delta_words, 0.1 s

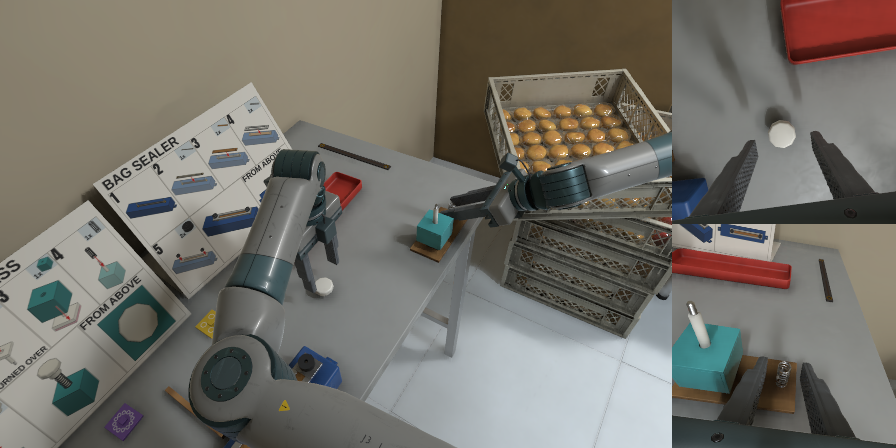R 181 746 728, -65 60 46, 58 0 82, 43. L -109 713 548, 1 100 0, 56 0 83, 68. Camera 782, -8 72 69, 99 11 0

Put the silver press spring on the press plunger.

R left 2 down 1 away 1 tipaway 0 L right 0
